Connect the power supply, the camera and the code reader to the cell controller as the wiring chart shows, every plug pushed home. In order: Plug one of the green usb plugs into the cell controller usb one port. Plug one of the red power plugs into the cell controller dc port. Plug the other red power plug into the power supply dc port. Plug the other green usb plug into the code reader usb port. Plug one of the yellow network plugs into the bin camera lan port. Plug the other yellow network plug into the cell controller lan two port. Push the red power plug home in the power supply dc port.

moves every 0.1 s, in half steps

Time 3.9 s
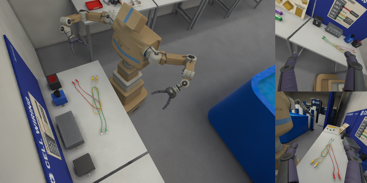C560 R415791508566515427428487432126t500426646i500574647e408781603 L579788393426555461435458563126t500575646i500426647e644759475

R501498502 L501498502
B501502501
B504509504
B508518507
B512527511
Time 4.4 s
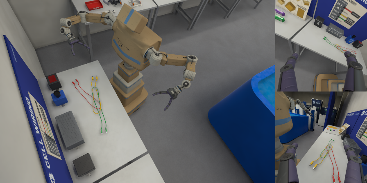C560 R417791502567515427429487431126t500426646i500574647e408781598 L583787390427555460434458562126t500575646i500426647e646759472

B515535514
B518543517
B522550520
B524556523
B526562525
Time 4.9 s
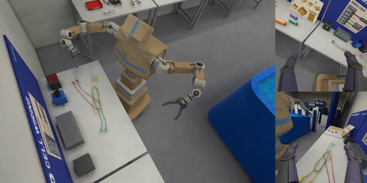C560 R428791473571515432433487427126t500426646i500574647e413781567 L600788371430555456430458558126t500575646i500426647e658759457

B527565526
B528565526
B529568527
B527565526
B526563526
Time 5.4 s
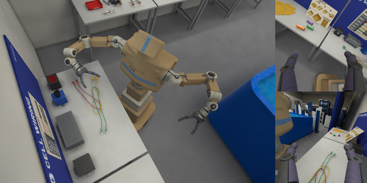C560 R450791426578515440441487420126t500426646i500574647e424781523 L632788342434555449425458551126t500575646i500426647e679759436

B526561525
B524555523
B521549520
B518542517
B515535514
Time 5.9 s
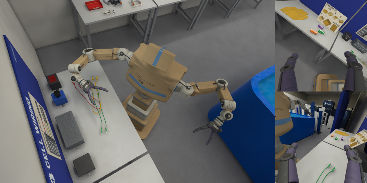C560 R469791394582516445447487416126t500426646i500574647e436781487 L656788324438555444421458545126t500575646i500426647e697759421

B511526510
B507516506
hold
hold
hold
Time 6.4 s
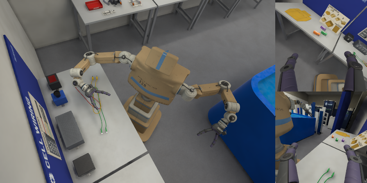C560 R473791388583515447448487415126t500426646i500574647e440781478 L661788321439555443421458544126t500575646i500426647e702759417

hold
hold
hold
hold
hold
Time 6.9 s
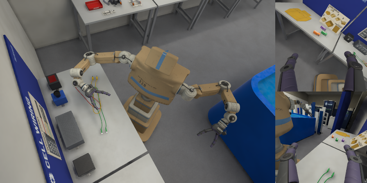C560 R473791388583515447448487415126t500426646i500574647e440781478 L661788320439555443421458544126t500575646i500426647e702759416

R507504501495496509500t500503501i500496501
R515512500488490518500t500508503i500488504
R526522500479482528500t500504500i500496500
R534530499472478538500t500508499i500493499
R538536497469474546500t500504501i500495501
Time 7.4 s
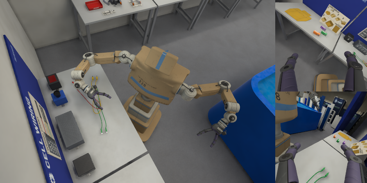C560 R478797387585527454465463414113t500435647i500564648e440779474 L661788320439555443421458544126t500575646i500426647e702759416

R540538496467470551500t500513503i500479503
R529538492466470553500t500505499i500495499
R518540486464470554500t500501499i500500499
R504540479463470552500t500510499i500486499
R497538473465470552500t500504498i500497498
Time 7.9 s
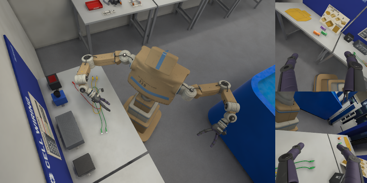C560 R483809383577552464512432428086t500446648i500549649e439775464 L661788320439555443421458544126t500575646i500426647e702759416

R491538469466472553500t500508498i500496498e501474461
R488540466464470554500t500507499i500494498e503474466
R489540468463470552500t500508500e504486472
R489540470463472552500t500508500i500489500
R489540470465472552500t500507500i500495500
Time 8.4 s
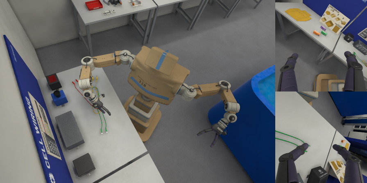C560 R480820374557573462561431461066t500457646i500540647e440771456 L661788320439555443421458544126t500575646i500426647e702759416

R488540471465472552500t500507500i500491500
R483542466464472554500t500510500i500495500
R478542464463472552500t500512500i500490500
R473544462463472552500t500512500i500489500
R468544461465472552500t500506499i500489498
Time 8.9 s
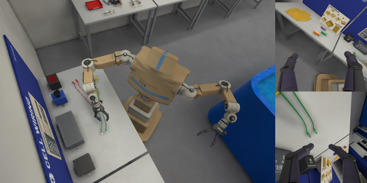C560 R474832364533580450593462500038t500473646i500527647e441773453 L661788320439555443421458544126t500575646i500426647e702759416

R468548459466474549500t500505500i500495500
R474552463470478541500t500505500i500495500
R481556471478484529500t500505500
R488554481486490519500i500497499
R495544489493496509500t500514495i500480493
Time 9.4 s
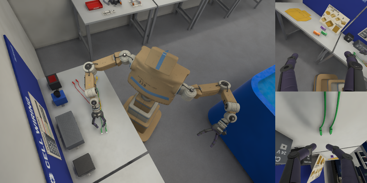C560 R468845355520577440597490520026t500479646i500521646e443780451 L661788320439555443421458544126t500575646i500426647e702759416

R500532494495500504500t500501500i500499500
R501518497t500508497i500488496
Rt500495502i500507503
hold
hold
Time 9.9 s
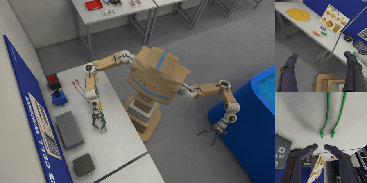C560 R468849354519576438598492520018t500482645i500516646e444783451 L661788320439555443421458544126t500575646i500426647e702759416

hold
hold
R499494503
R500494504
hold
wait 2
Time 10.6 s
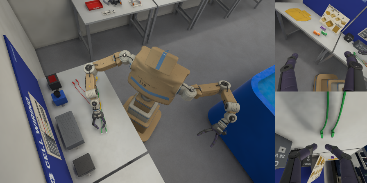C560 R468849354519576438598492520020t500481646i500518646e444783451 L661788320439555443421458544126t500575646i500426647e702759416

R501510497
R504522494499502498500
R507536491499504498500
R510542487500506500500
R508542488e516518480
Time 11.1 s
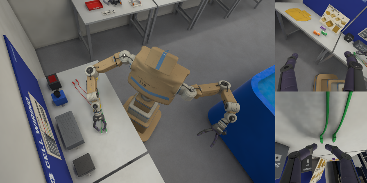C560 R470857352518576438598491517020t500481646i500518646e446787449 L661788320439555443421458544126t500575646i500426647e702759416

R505534491
R500520496
R500512500
hold
hold
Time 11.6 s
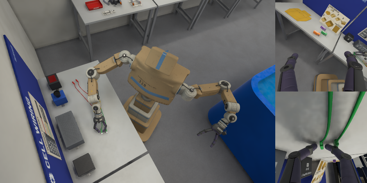C560 R470862350517576438598492517020t500481646i500518646e448789446 L661788320439555443421458544126t500575646i500426647e702759416

hold
Rt500504500i500495500
hold
Rt500504500i500495500
Rt500504500i500495500
Rt500504500i500495500
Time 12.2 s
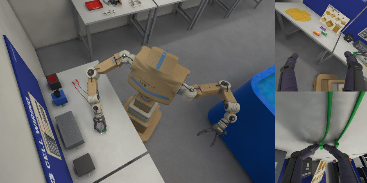C560 R470862350517576438598492517009t500487646i500512647e448789447 L661788320439555443421458544126t500575646i500426647e702759416

Rt500504500i500495500
Rt500500501i500499499
R501498502t500510495i500483492
Rt500521488i500468481
Rt500529482i500461472
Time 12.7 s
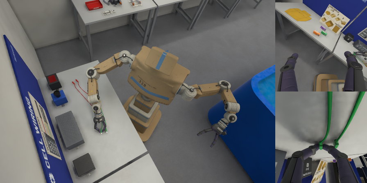C560 R470862350517576438598492517003t500490645i500509646e448790446 L661788320439555443421458544126t500575646i500426647e702759416

Rt500527483
R499494503i500461472
R500490504
R500486504t500526484
R500480504
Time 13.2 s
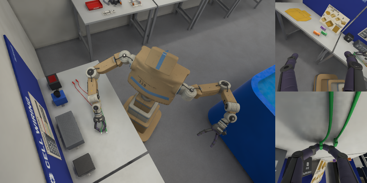C560 R470861351517576438598492517002t500490644i500509646e448789447 L661788320439555443421458544126t500575646i500426647e702759416

R492470508
R483460511
R478458516
R478462516
R485476511
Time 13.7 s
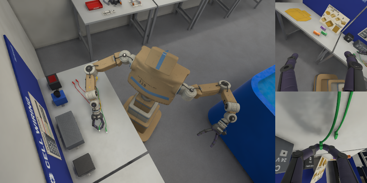C560 R466852353517576438598492517002t500490645i500509646e445784450 L661788320439555443421458544126t500575646i500426647e702759416

hold
hold
R499498503
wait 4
R494492507497506493500
R488486512494510485500
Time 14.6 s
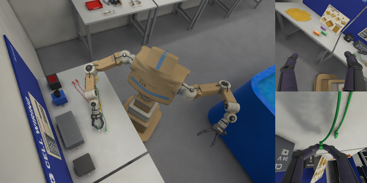C560 R465851354518576437598490516002t500490645i500509646e444784452 L661788320439555443421458544126t500575646i500426647e702759416

R478476520490518476500
R471468523486524467500
R467466529483528459500
R465464530482528458500
R465468530481530456500
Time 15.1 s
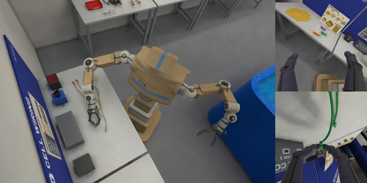C560 R458843359523561424593463498002t500490644i500509646e442785467 L661788320439555443421458544126t500575646i500426647e702759416

R466474527481532456500
R466486527482530458500
R466494527481530456500
R466498527481532456500
R466500527481532456500
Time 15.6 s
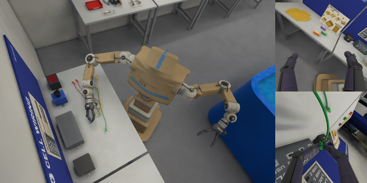C560 R449839366520540410568429483002t500490644i500509646e443789481 L661788320439555443421458544126t500575646i500426647e702759416

R468500527481532456500e513520531
R469500528480532458500e514520529
R469500528479532457500
R469500528481532456500
R468500527481532456500
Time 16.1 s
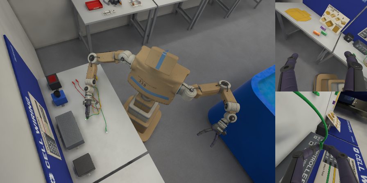C560 R440839372505520402530406483002t500490644i500509646e447795488 L661788320439555443421458544126t500575646i500426647e702759416

R470502526482532458500
R471504525483530459500
R472508521484528461500
R473520514488524471500
R472532505491518478500
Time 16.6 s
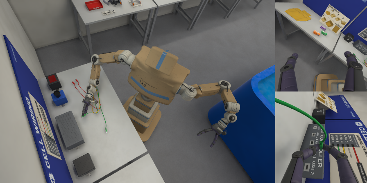C560 R432841378485508402493400493002t500490644i500509646e453802491 L661788320439555443421458544126t500575646i500426647e702759416

R472540496493510488500
R475544491
R481538491
R485528495
R493514499
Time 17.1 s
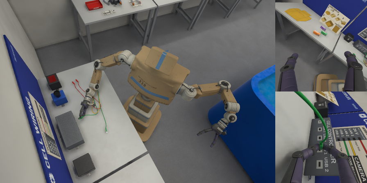C560 R426852376481506402487401497002t500490644i500509646e458811484 L661788320439555443421458544126t500575646i500426647e702759416

hold
hold
hold
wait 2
R494498496
R487498490501500502500
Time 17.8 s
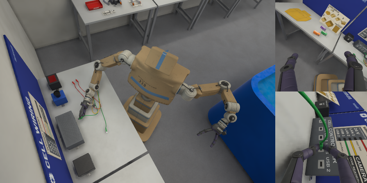C560 R425852375481506402487401496002t500490644i500509646e458811483 L661788320439555443421458544126t500575646i500426647e702759416

R484498487502498504500
R484500487502498504500
R485500489
R491498493
hold
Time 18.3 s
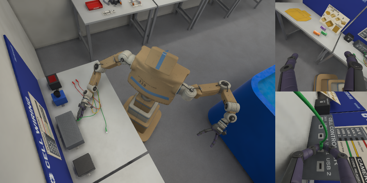C560 R421853372482506402490401496002t500490644i500509646e458811479 L661788320439555443421458544126t500575646i500426647e702759416

hold
hold
R498498501
R496498502
R493498499
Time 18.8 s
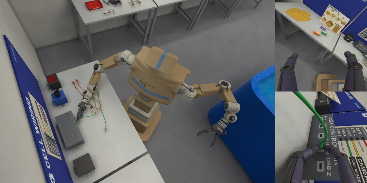C560 R421853372482506402490401495002t500490644i500509646e458812479 L661788320439555443421458544126t500575646i500426647e702759416

R490498498
R489498494
R485498491
R481498491
R478498490
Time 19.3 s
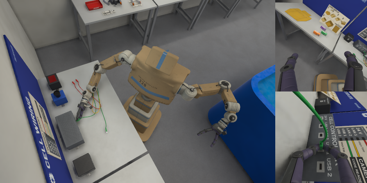C560 R420853371482506402489401495002t500490644i500509645e458812477 L662788321439555443421458544126t500575646i500426647e702759416

hold
hold
hold
hold
R492496497
R493496499t500520489i500469481
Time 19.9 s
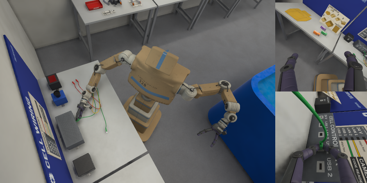C560 R419853371482506402490401495002t500490644i500509645e458812476 L662788321439555443421458544126t500575646i500426647e702759416

R496498500t500507497i500488495
Rt500499500i500501500
R498498501t500497500i500503500
R500496506
R503494518
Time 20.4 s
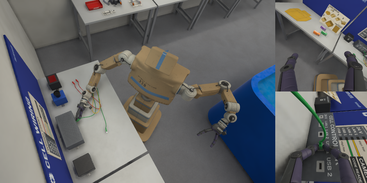C560 R419853371481506402490401495008t500486645i500511646e458812477 L661788320439555443421458544126t500575646i500426647e702759416

R507490532i500501500
R515476541
R526458546e479462559
R538434543i500503500
R543416536t500499501i500503501
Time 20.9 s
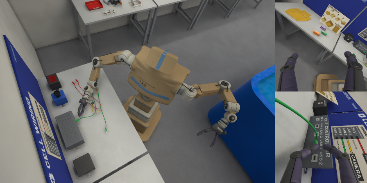C560 R424845381481507402489401495010t500486645i500513646e454804490 L661788320439555443421458544126t500575646i500426647e702759416

R541418526498498501500t500498501i500503501
R532436519t500498501
R517462510
R506486504i500501500
hold
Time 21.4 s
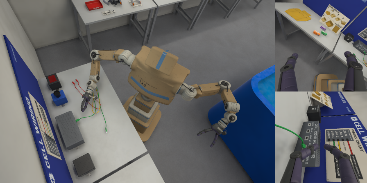C560 R431832385481507402490401495015t500484646i500515646e450794498 L661788321439555443421458544126t500575646i500426647e702759416

Rt500499500
hold
hold
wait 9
B500499498
B500496492
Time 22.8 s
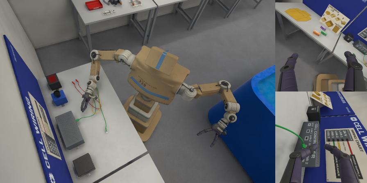C560 R431832385482506402490401496016t500483646i500516646e450794498 L661788320439555443421458544126t500575646i500426647e702759416

B499491482
B498485472
R497498503 B497480463
B497475454
B496471446
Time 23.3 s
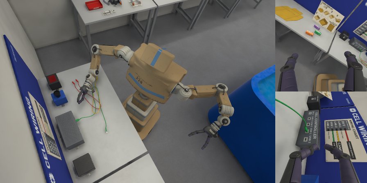C560 R419832406471506405489401497016t500483646i500516646e451794517 L641788317433555450426458552126t500575646i500426647e692759408

B495467438
B494464431
B494461427
B493458422
B492456417
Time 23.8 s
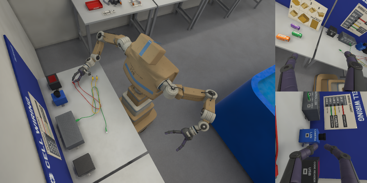C560 R402832453451506413489401499016t500483646i500516646e459794559 L599788316424555466439457567126t500575646i500426647e665759393

B492456417
B492455415
B492455416
B493455417
B493457419
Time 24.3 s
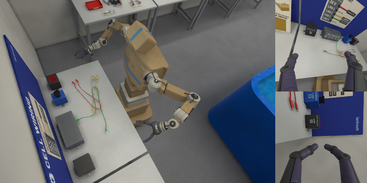C560 R397832527425506434489401503016t500483646i500516646e483794604 L539788334417555493465458583126t500575646i500426647e630759384

B493458421
B493461426
B494464433
B495468440
B496472447
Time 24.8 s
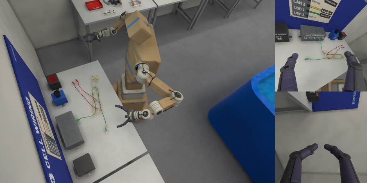C560 R411832583411506455490401506016t500483646i500516646e513794635 L499788360418555514487458590126t500575646i500426647e600759385

B496476455
B497481465
B498486474
B499492484
hold
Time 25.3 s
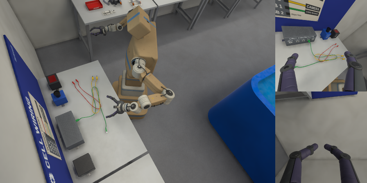C560 R422832607406506466491401507016t500483646i500516646e530794647 L483788376420556524498458591126t500575646i500426647e586759388

hold
R501496497502498499500t500498500i500502500 L499500498502500499500t500499500i500501500 B500500500
R503492503507492501500 L484502509507494497500t500497501i500505502
R506488508517484504500t500494500i500506500 L466506523516488491500t500492503i500513504
R505478513528474505500t500491500i500509500 L443512539528480484500t500495500i500504500
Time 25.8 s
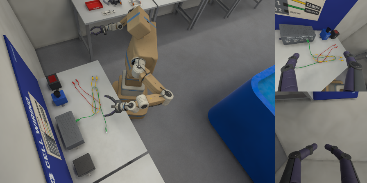C560 R423831608408507462492400500021t500480646i500518646e530792648 L479789378421556524493453588123t500571647i500431648e583759387

R506470515539464505500t500495500i500506500 L423518550536474478500t500492499i500506498
R508464518549456508500t500487500i500514500 L404526565544468475500t500493498i500505497
R510462518551452509500t500495500i500506500 L397534574547464473500t500497501i500504501
R510462519553450508500t500485500i500516500 L397542585549460473500t500486502i500522502
R510462519552450506500t500495500i500505500 L402548587549460473500t500494499i500509499
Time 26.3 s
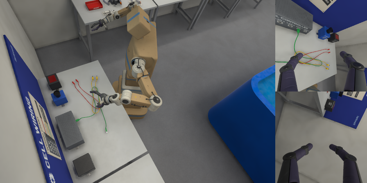C560 R424824611424521439504407464046t500468646i500531647e528777653 L457796393427563526462431562106t500562647i500439648e559758373

R510462518548454506500t500486500i500515500 L405554590549460473500t500494498i500506498
R511462515544458505500t500495500i500505500 L407558589547460473500t500497498i500506497
R508470510536466504500t500485500i500515500 L413562593546458474500t500494500i500508496
R506478504525474503500i500512500 L419562595544460475500t500492500i500509495
R504488500513486501500 L425566599543460473500t500490496i500506494
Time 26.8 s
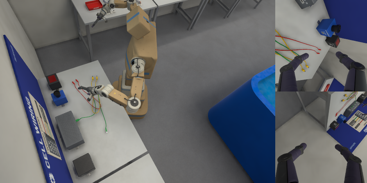C560 R426817614447544428527428436086t500448646i500550647e521771653 L431813419435569530429430506073t500548646i500459644e524762370

R504492498 L428568602543458473500t500491494i500510487e370528537
R504496498502498499500 L437570603542458471500t500493492i500509489
L442568605542458471500t500490489i500508492
R504498498 L447572607542458471500t500490490i500503498
L453572609540458470500t500492493i500508499
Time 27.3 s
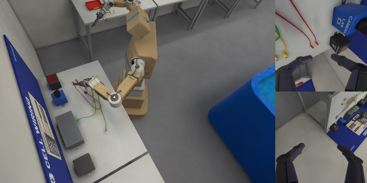C560 R427816614449546427529430435092t500445646i500554647e520771652 L414831446442573535421458455044t500532633i500471631e494771383

L458570602538460471500t500496497i500510500
L461564588531466476500t500497499i500505500
L471562564523476484500t500496500i500505500
L479562543515484489500t500496500
L488550523507490495500t500495500i500501500
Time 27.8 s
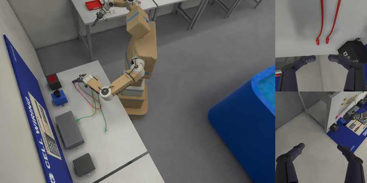C560 R427816614449546427529430435092t500445646i500554647e520771652 L405848467447575539431488429028t500525630i500480631e480783400

L492534512t500493498i500507497
L497516503t500496500i500501500
Lt500498499i500507498
Lt500494497i500512494
Lt500500501i500497501
